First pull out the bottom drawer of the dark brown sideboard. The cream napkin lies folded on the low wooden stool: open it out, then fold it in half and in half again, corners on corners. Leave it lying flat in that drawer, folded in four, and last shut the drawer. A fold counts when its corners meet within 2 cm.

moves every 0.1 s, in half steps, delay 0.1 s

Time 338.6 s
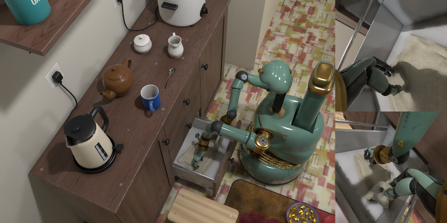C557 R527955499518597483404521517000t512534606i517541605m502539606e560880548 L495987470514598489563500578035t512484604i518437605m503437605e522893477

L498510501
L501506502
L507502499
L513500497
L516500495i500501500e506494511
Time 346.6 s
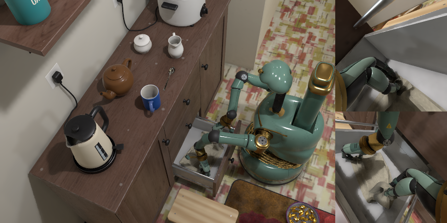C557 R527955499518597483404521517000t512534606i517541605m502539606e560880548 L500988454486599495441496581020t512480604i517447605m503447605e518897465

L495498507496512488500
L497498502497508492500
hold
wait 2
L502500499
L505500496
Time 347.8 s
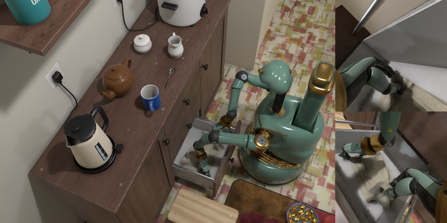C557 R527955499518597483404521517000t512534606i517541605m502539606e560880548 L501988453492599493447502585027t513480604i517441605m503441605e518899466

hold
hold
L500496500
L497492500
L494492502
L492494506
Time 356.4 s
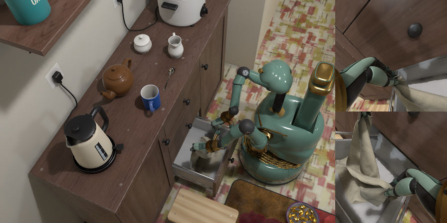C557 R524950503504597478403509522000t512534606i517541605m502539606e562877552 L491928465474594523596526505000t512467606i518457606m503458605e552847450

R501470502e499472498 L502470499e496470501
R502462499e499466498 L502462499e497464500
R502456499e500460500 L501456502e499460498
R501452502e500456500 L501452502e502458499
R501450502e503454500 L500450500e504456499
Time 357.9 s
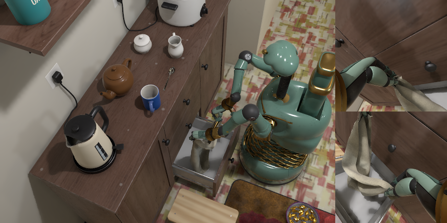C557 R524917503504597478403509522000t512534606i517541605m502539606e563845553 L491895465474594523596526505000t512467606i518457606m503458605e553815450

R503458500e498462501 L502458499e496460501
R503458500e499460498 L503458500e496460501
R501456502e499458498 L501456502e497460500
R500458500e499460498 L501458502e497460500
R500460500e499462498 L501458502e496462501
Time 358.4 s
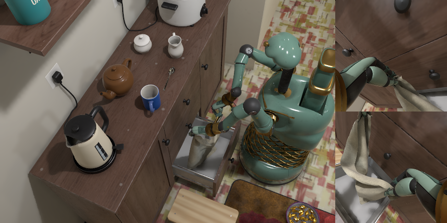C557 R524906503504597478403509522000t512534606i517541605m502539606e563833553 L491884465473594523596526505000t512467606i518457606m503458605e553804450

R503462500e497464500 L503460500e496462501
R503460500e497464500 L503460500e494462499
R503460500e497462500 L503460500e494462499
R501460502e499462498 L501460502e493462501
R501458502e499460498 L500458500e496460501
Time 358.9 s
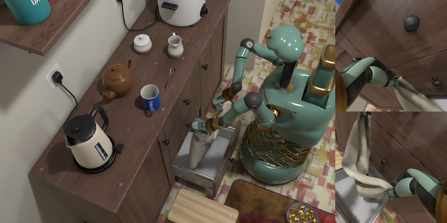C557 R524895503504597478403509522000t512534606i517541605m502539606e563822553 L491873465473594523596526505000t512467606i518457606m503458605e553792450

R501458502e499462498 L502458499e496460501
R503458500e499462498 L503456500e497460500
R503460500e499462498 L503458500e496460501
R503458500e499462498 L501458502e496460501
R503458500e499462498 L501458502e497460500
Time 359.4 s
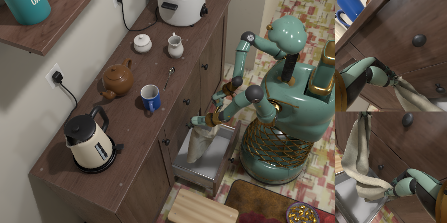C557 R524884503504597478403509522000t512534606i517541605m502539606e563811553 L490861465473594523596526505000t512467606i518457606m503458605e553781450

R501462502e499464498 L503460500e494462499
R501462502e499464498 L503460500e493462501
R502458499e499462498 L503458500e496460501
R503458500e499462498 L503458500e496460501
R503460500e499462498 L503458500e494462499
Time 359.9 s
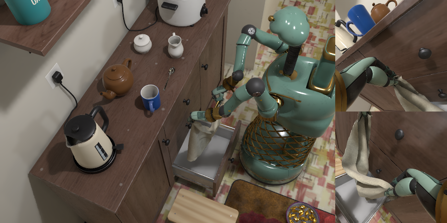C557 R523873503504597478403509522000t512534606i517541605m502539606e563800553 L490850465473594523596526505000t512467606i518457606m503458605e553770450

R501458502e499460498 L501456502e497460500
R501458502e499462498 L501458502e496462501
R503460500e497464500 L503462500e493462501
R503460500e497464500 L503460500e493462501
R503460500e499462498 L503460500e493460501
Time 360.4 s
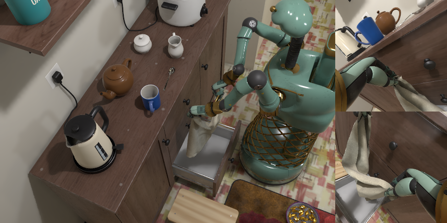C557 R523861503504597478403509522000t512534606i517541605m502539606e563789553 L490839465473594523596526505000t512467606i518457606m503458605e553759450

R501464502e496464498 L503462500e488462501
R503472500e495470497 L503470500e484466502
R503478500e496478498 L501476502e488476501
R501484502e499486498 L501484502e494486499
R501490502e500492500 L503490500e497494500
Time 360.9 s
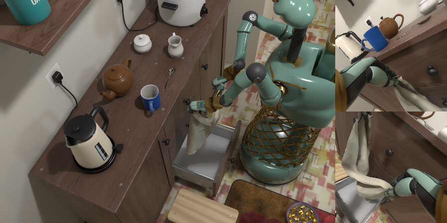C557 R524853503504597478403509522000t512534606i517541605m502539606e562779552 L490830465473594523596526505000t512467606i518457606m503458605e551749450

R503494500e500498500 L503494500e497498500
Le497500500
hold
hold
hold
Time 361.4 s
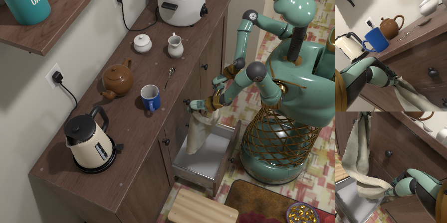C557 R523852503504597478403509522000t512534606i517541605m502539606e562778553 L490829465473594523596526505000t512467606i518457606m503458605e551748450

hold
hold
hold
hold
hold
hold
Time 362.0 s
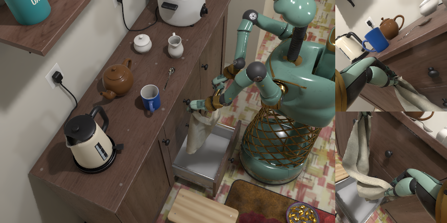C557 R523852503504597478403509522000t512534606i517541605m502539606e562778553 L490829465473594523596526505000t512467606i518457606m503458605e551748450

hold
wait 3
R498492497501502504500 L506518501506504498500
R493484491503502508500 L511540501512510496500
R486476483505502509500 L514560502516514495500
R482472481504502512500 L517572502519516495500
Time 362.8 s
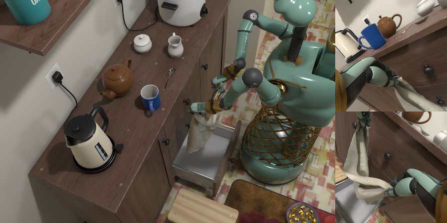C557 R522849502501598479403506523000t512534606i517541605m502539606e562777551 L492835465477593529597524502000t512467606i518457606m503458605e547751445

R480468480506502513500 L517578502521518494500
R480468480506502513500 L518580504521518494500t501490497
R482468481504502515500 L519580505521518494500t501489497i499507498e464594434
R484468482504502515500 L519576505521518494500t501488496i499508497m500503499e477596442
R485474484504502512500 L517564502518516494500t502487496
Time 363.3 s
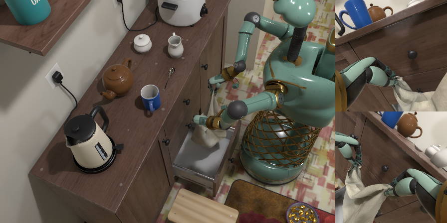C557 R515841496488598484404493525000t512534606i517541605m502539606e563774544 L496857467489586550598519489000t512467606i519457606m503458605e533772426

R489480486503502508500 L513550500513512494500t502486495i498510496
R494486492502500506500 L510536503510508497500m501503498
R496490495501500504500 L507522502506504498500
R499494498500500503500 L504510502502502499500t502489497i499508497m500502499
L503502500t502492498i499507498m500502499
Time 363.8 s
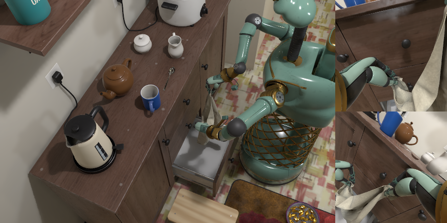C557 R512836493482598487404486526000t512534606i517541605m502539606e563772540 L499868467496580559597517483000t512466605i518456606m504458605e533789416

hold
hold
hold
hold
Li500506498
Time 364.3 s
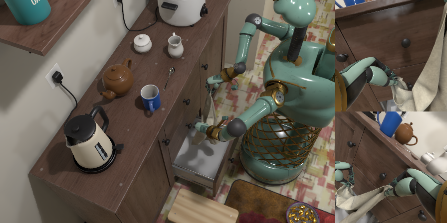C557 R512836493482597487404486526000t512534606i517541605m502539606e563772540 L499868467497581559597517483000t511467606i518457606m503458605e533789416

L504496502
hold
L503498500
hold
hold
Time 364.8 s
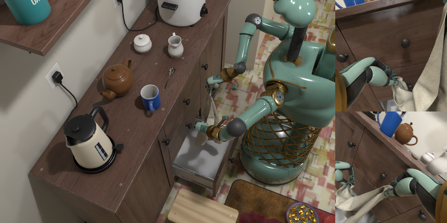C557 R512836493482597487404486526000t512534606i517541605m502539606e563772540 L499868467497581559597517483000t512467606i519457606m503458605e533789416

Lm500502499
Lt501497499i499500500m500496500
Lt501511500i500484502m500488500
Lt501521499i500479500m500480500
Lt501521499i500478499m500479500
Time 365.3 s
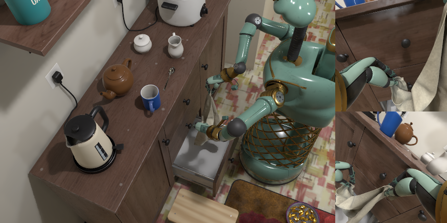C557 R512836493482597487404486526000t512534606i517541605m502539606e563772540 L499868467497581559597517483008t512471606i518450607m503450605e533789416

Lm500485500
Lt500507499
hold
hold
hold
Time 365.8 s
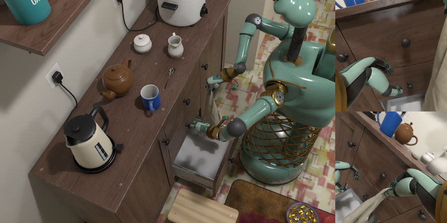C557 R512836493482597487404486526000t512534606i517541605m502539606e563772540 L499868467497581559597517483044t513489604i518432606m503432605e533789416

hold
L498494491508504497500
L495488481514508492500
L492482471520510490500
L490476467526514485500
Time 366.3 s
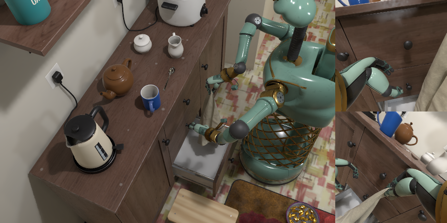C557 R512836493482597487404486526000t512534606i517541605m502539606e563772540 L498866465502576565597514480045t513489604i518432606m503432605e535789414

L494470477528516481500
L501466492530516479500
L508460507531516481500
L511456517532516482500
L511454524532514482500
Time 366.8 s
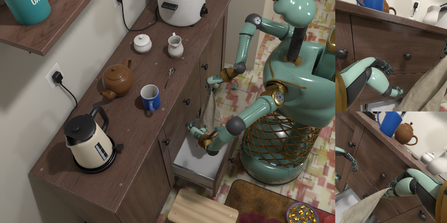C557 R512836493482597487404486526000t512534606i517541605m502539606e563772540 L498856462524554581595505468045t513489604i518432606m503432605e532787417

L511456524529512482500
L510460520526512485500
L510468515521510488500
L507478512517506492500
L505486509511504494500
